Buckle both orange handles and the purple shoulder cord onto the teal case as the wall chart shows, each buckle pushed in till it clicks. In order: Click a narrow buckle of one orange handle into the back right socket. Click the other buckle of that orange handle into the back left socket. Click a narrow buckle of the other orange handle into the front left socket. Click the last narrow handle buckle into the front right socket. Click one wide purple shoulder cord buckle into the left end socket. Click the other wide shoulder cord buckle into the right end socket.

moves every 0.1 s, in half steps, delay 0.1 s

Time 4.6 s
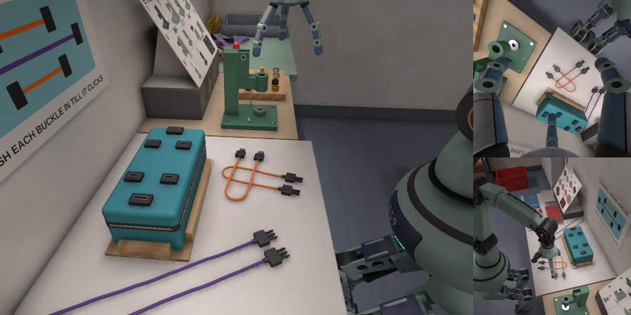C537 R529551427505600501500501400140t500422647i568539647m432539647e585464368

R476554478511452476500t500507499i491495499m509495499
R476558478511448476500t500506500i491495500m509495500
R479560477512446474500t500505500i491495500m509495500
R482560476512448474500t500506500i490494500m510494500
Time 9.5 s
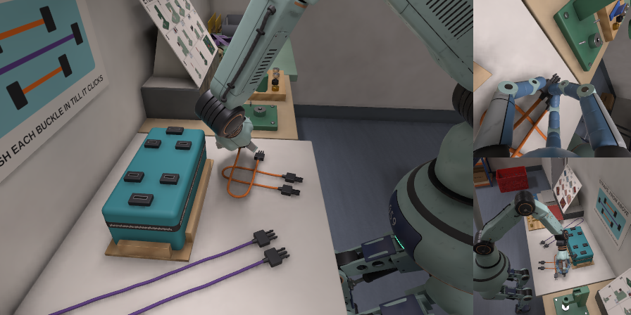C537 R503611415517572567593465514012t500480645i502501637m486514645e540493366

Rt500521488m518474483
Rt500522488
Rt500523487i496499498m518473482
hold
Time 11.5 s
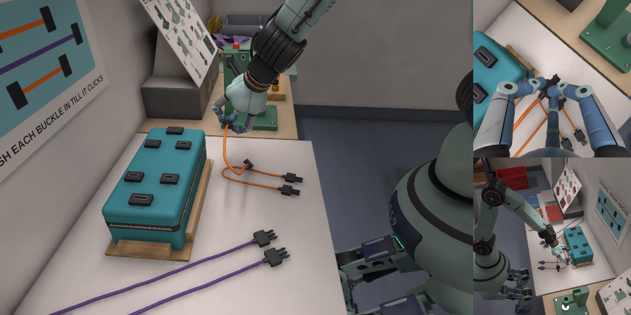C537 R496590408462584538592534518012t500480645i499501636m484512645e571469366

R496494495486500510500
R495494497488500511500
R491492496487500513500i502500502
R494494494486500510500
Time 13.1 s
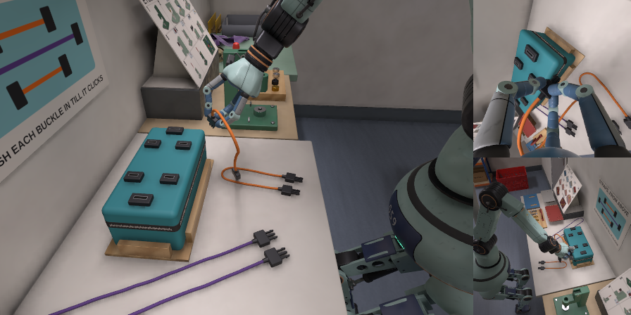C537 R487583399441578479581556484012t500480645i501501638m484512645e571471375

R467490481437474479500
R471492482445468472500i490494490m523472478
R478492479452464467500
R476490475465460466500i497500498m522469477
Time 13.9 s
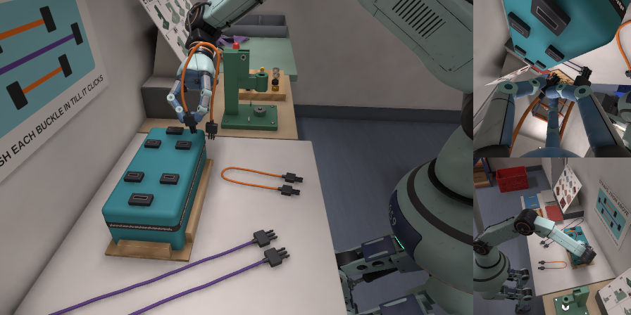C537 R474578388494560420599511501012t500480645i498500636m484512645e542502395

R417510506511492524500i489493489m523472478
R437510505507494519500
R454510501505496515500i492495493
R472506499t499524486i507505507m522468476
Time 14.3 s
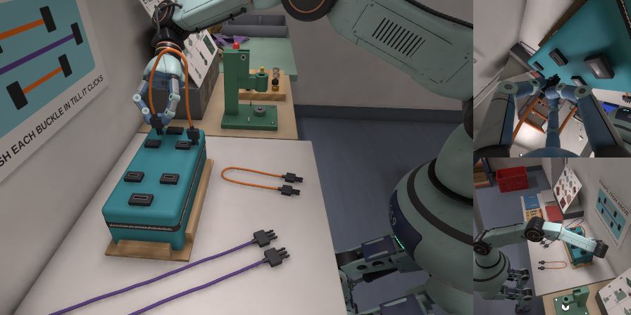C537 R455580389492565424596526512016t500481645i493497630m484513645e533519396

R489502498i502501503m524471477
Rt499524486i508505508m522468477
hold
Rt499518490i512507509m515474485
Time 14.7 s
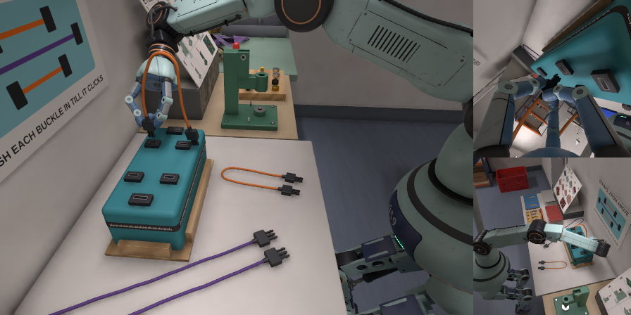C537 R453581389491565425595528513016t500480645i492496630m484513645e533520396

Rt499517491m514476487
Rt499519490m515475486
hold
R500500500502500501500
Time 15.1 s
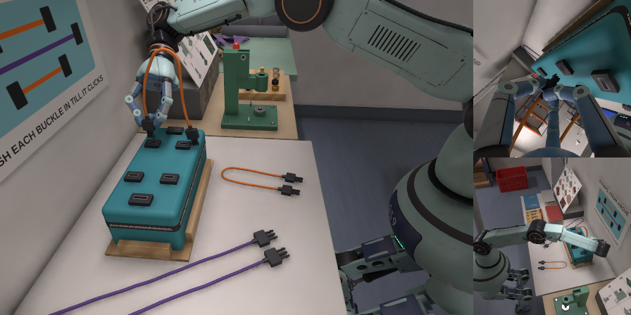C537 R453580389490565425595528512016t500480645i493497630m484513645e533519396

Rt500521488i505502504m517476485
Rt500515492i503501501m512481490
Rt500513494i503501502m510484492
Rm510483492
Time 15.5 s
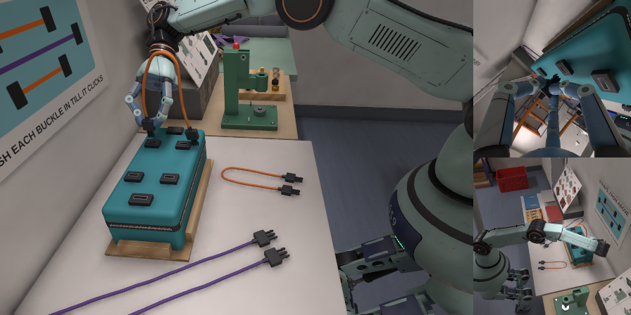C537 R453581389490565425595529513013t500480645i502502638m484513645e533519396

hold
hold
hold
R498508503505490503500
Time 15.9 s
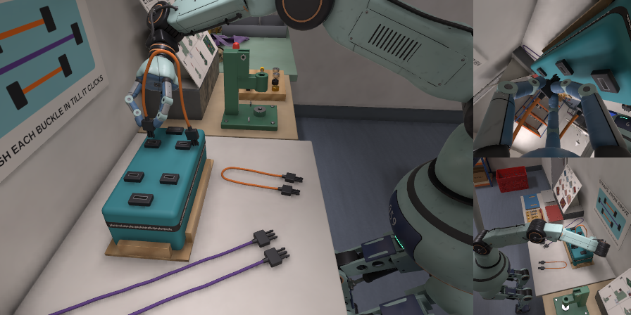C537 R453581389490565425595529513016t500480645i505503640m483513645e533519396

R497516505510482506500
R496518502507486504500
R498514499
R500512500
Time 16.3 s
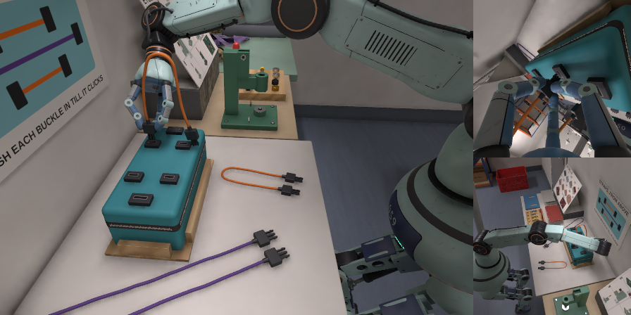C537 R452583389495569427593531522016t500480645i506503640m483513645e531523396

R500510500
R500506500
hold
hold
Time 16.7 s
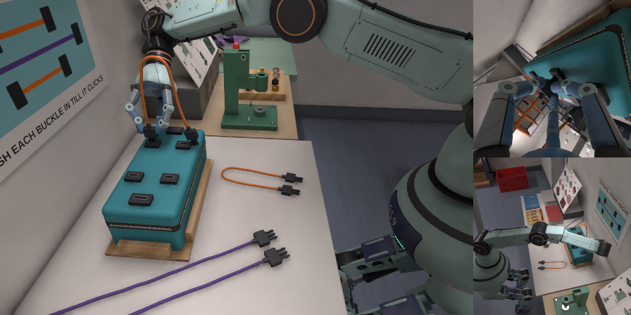C537 R452585389495569427592531522016t500480645i506503640m483513645e531524396

hold
R500504500504500500500
R500508500509500501500
R500508500515500498500m509483493
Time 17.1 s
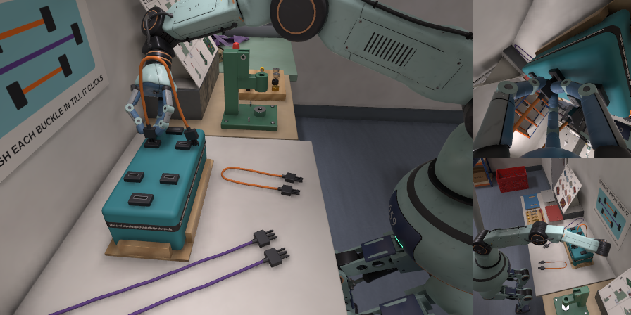C537 R452586389495570429592531523016t500480645i506503640m483513645e531524395

R498508499521500497500t500515492i497498497m513481490
R499510497525500497500t500518490i494497495m516480487
R499508497524500499500t500521488i491495493m520478484
R499510497517500499500t500523487i491495494m523477482
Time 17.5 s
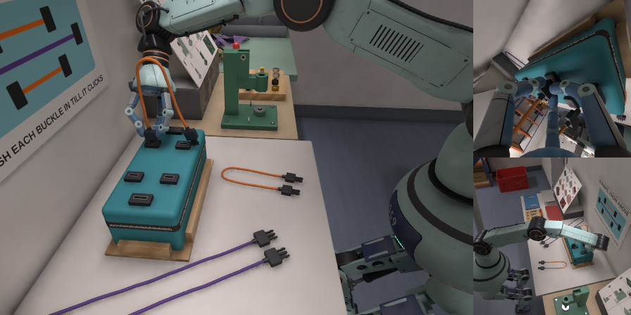C537 R452587389495580440593526527013t500480645i502501637m483512645e531518392

R498514499508500498500t500525485i492495494m525475479
R500518500504500498500t500526484i494496495m526474477
R500522500t500525485i497499498m526473477
R500524500t500523487
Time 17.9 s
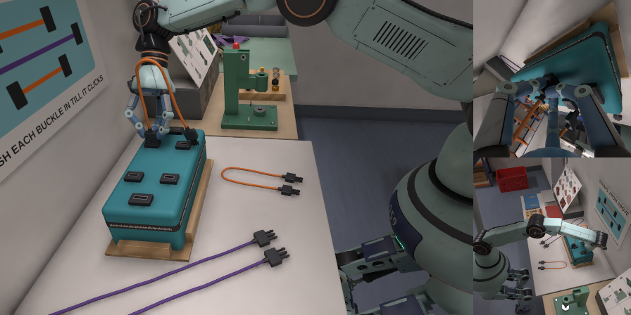C537 R452588389496583445593524529013t500481644i497498633m483512645e532516390

R500522500m525473478
R500524500
R497502501500500500500i496498497m530481478
R498500499501500498500
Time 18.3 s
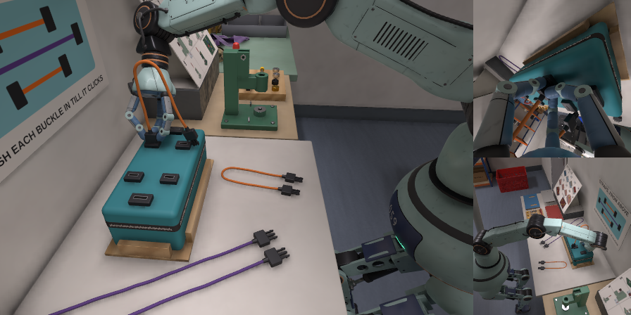C537 R452589389496583445593524529014t500480644i497498633m483512645e532517390

hold
R500504500t500522488i495496496m528478478
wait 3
R502502501
R500500500
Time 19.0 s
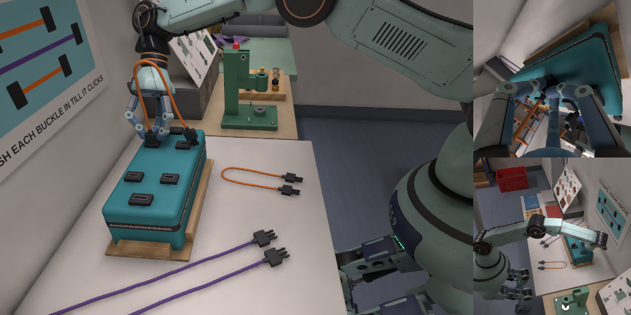C537 R452589389496583445593523529013t500481644i497499633m484514645e532516390

R500498500
hold
hold
R500500500502500501500i494496495m527477478
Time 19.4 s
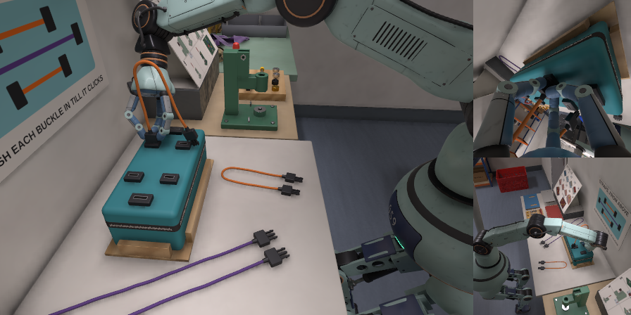C537 R452589389496583445593523529013t500481644i497499633m484514645e532516389

Rt500512495i497498498m515488491
R501498503t500500499i500500501m501500500
Rt500498500i502501500m498501500
Rt500496500i504502501m497502500
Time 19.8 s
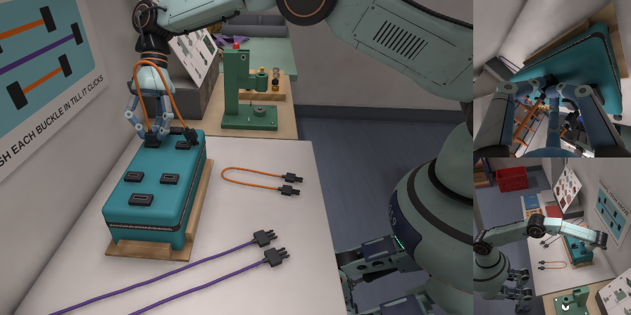C537 R452589389496584446593523529015t500479645i497499634m483515645e532516389

R500498500t500493501i514508506m493502500
Rt500490501i520511509m491501500
Rt500494501i520512510m494500501
Rt500498501i516509507m497499501
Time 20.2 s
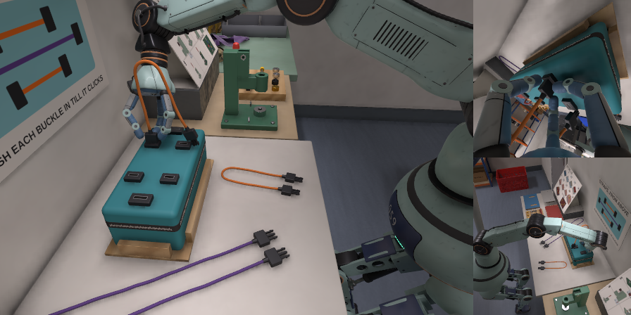C537 R452588390496584446593523529032t500471646i511507640m476516646e532515389

R501498503i510506505m499499501
R500494507t500500501i506503503
R504486517500502500500i505502501
R509478530502506501500i503501501
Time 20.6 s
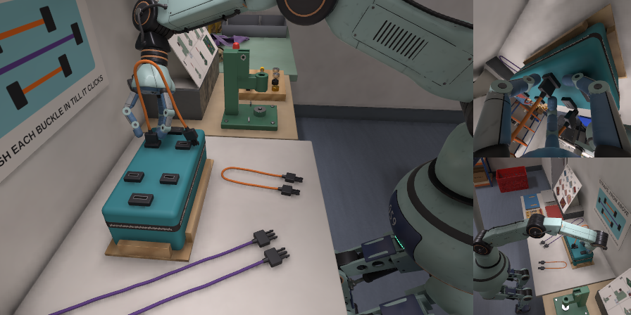C537 R452587391496584446593523529042t500470647i524514646m474515647e532516390

R518474535499510502500
R528478534492518505500
R537482531485528512500
R546486525482540517500
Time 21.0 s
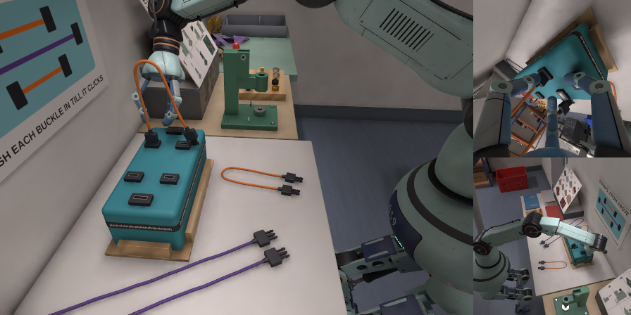C537 R457582398487581444595527517044t500470647i526515647m474515647e536509392

R551486516483550520500
R552488507486554522500
R552488500494558520500
R553486496504558517500
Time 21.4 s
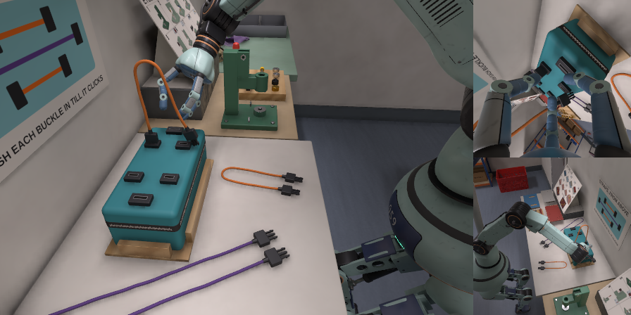C537 R466579401453570446588542478044t500470647i526515647m474515647e551490391

R552482489510558514500
R550482482515558510500
R544486476521556504500
R538488474524552496500
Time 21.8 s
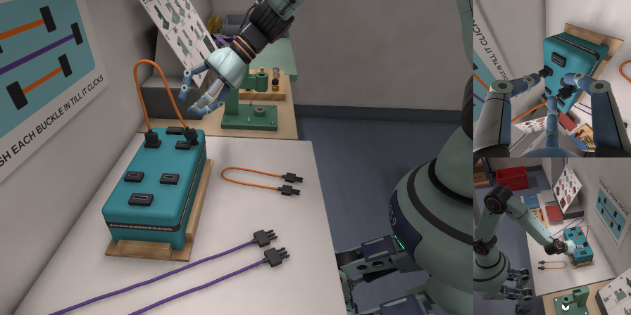C537 R476575399429567479566554447044t500470647i526515647m474515647e568473378

R530490472523546491500
R518494471516536486500
R509498475508528484500
R505500474505524482500
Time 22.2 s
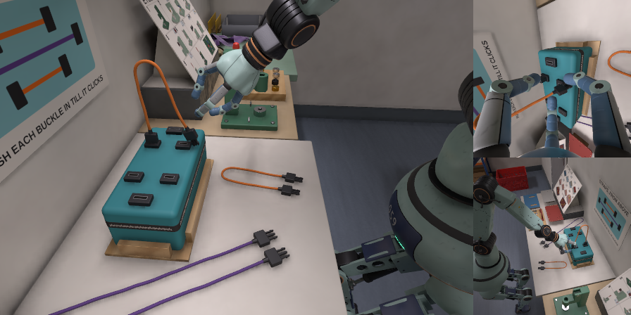C537 R482573395432573511552558437044t500470647i526515647m474515647e580465365

R501498479505524484500
R497496486500520488500
R496498488496514488500
R495500485494510487500
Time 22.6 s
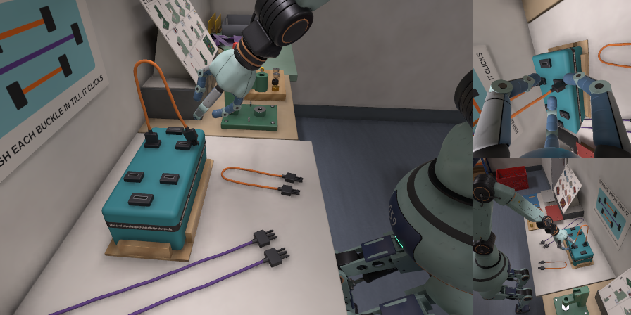C537 R483573391443579522547554430044t500470647i526515647m474515647e581465362

R495500485493510488500
R496498488493510488500
R498498489493510488500
R496498488493512488500
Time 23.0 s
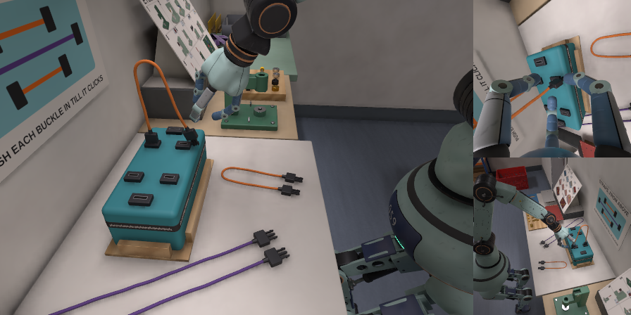C537 R483573388452585522546546424044t500470647i526515647m474515647e580465362

R491494487486516484500
R488490485476520478500
R484494485475518479500
R483502489481510485500
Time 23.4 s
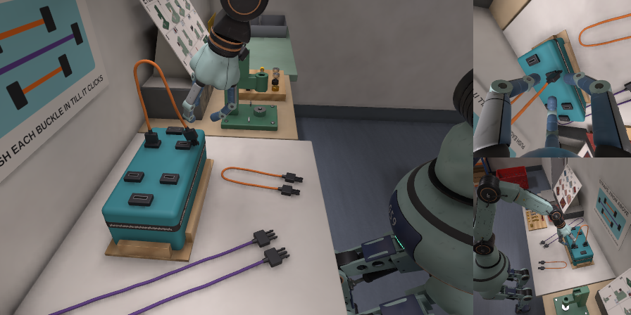C537 R481571385467593516540530413044t500470647i526515647m474515647e575467362

R487512494489504491500
R489520498496502495500
R493516500
R497506501
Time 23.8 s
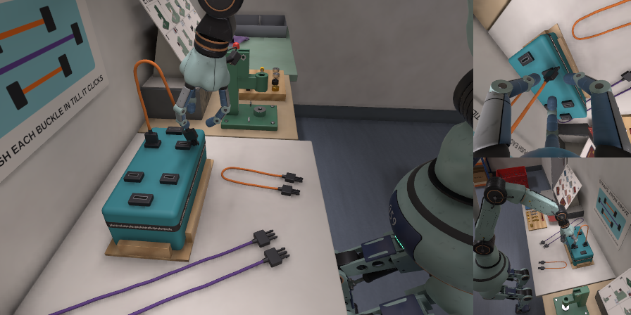C537 R479574383474596511539521410044t500470647i526515647m474515647e569470364

hold
hold
R495524504t500501500i499500500
R490546508t500505499i494497498m505497499
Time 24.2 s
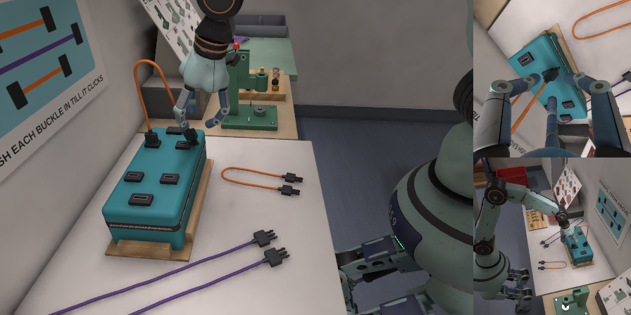C537 R478575384473596511539521410044t500470647i526515647m474515647e569470364

R490546508t500501500i499499500m500499500
R492530505t500505499i493496498m507496498
R497516501t500499500i501501500m499500500
Ri501501500
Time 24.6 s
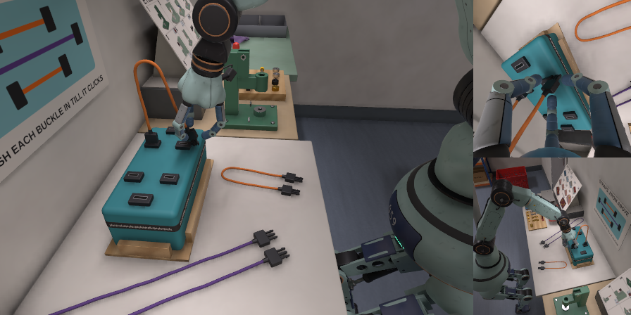C537 R476584385473596511539521410036t500474646i522512646m478513646e563473365

Ri503502501
hold
Rt500509500i492495501m509495500
Rt500510503i493496502m512493498
Rt500511502i493496501m515491493
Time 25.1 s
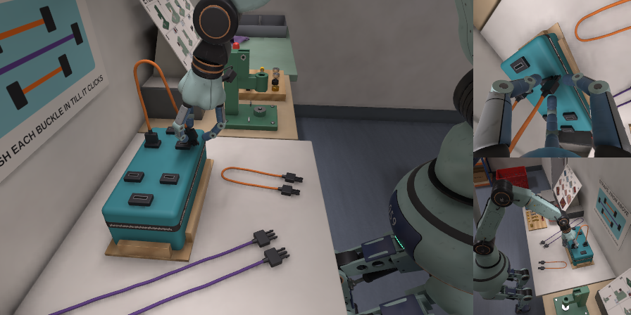C537 R477584385473596511539521410038t500473646i523513647m477513646e563474365

Rt500514499i491495499m516491491
Rt500513497m515492492
Rt500515495i492495498m513493492
Rt500521492i488493497m512491492
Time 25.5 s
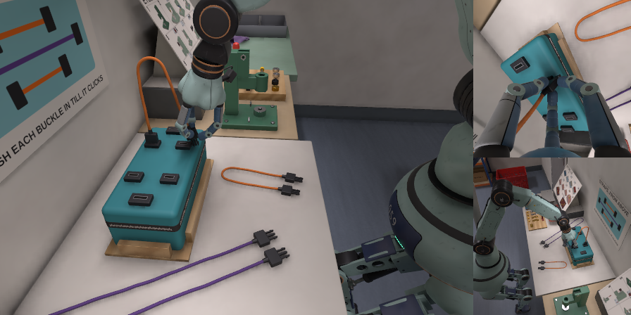C537 R477584385473596511539521410014t500485649i516509648m491507641e563474365

Rt500522490i488492496
Rt500524487m511489491
Rt500527482
Rt500528480m510487491
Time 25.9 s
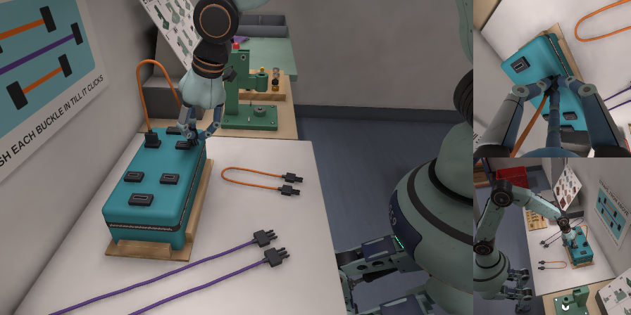C537 R477584385473596511539521410012t500490648i516510650m492510642e563473365

hold
R497502501
hold
R498498499
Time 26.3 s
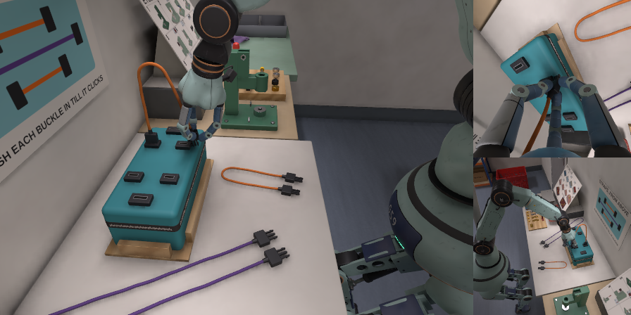C537 R477584385473596511539521410012t500493646i516512650m493514642e563474365

R503482499500500504500
R503466492500500507500
R487466473498502506500
R466476450496506507500
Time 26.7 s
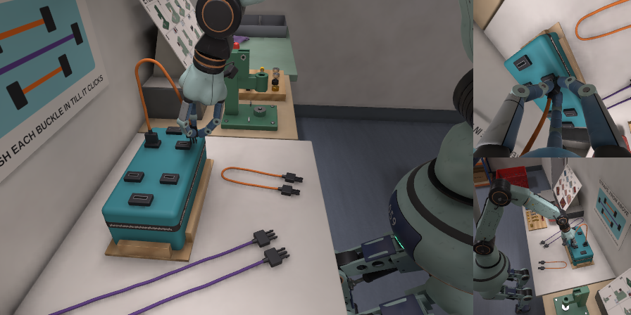C537 R477580384471595511538522410011t500495645i515510650m493515642e566472364

R447486438491512506500
R439494432490516505500
R435498435488518504500
R436496437488518504500
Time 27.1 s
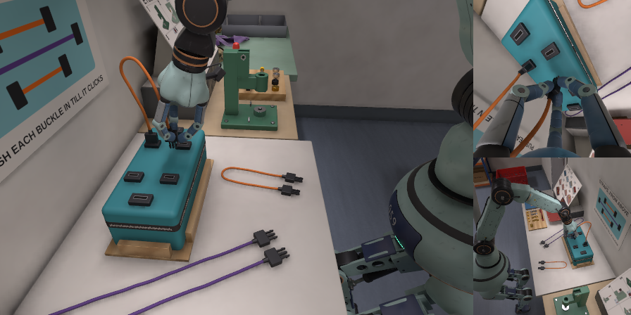C537 R467576371468594509530519406011t500495645i514510650m493515642e562474361

R444494443490514505500
R454496454494508506500
R462504471
R471510486
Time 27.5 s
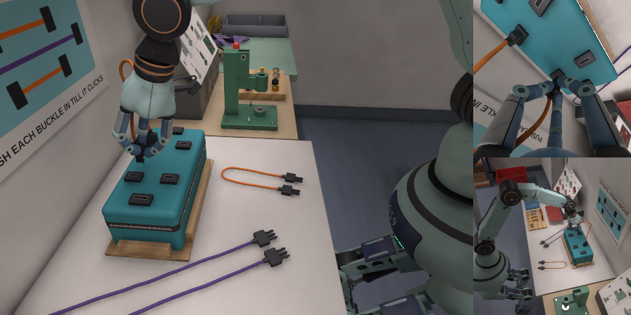C537 R455576359466594506519513403011t500495645i514510650m493515642e554479358

R483508496499498502500
hold
R502500501499500502500
hold
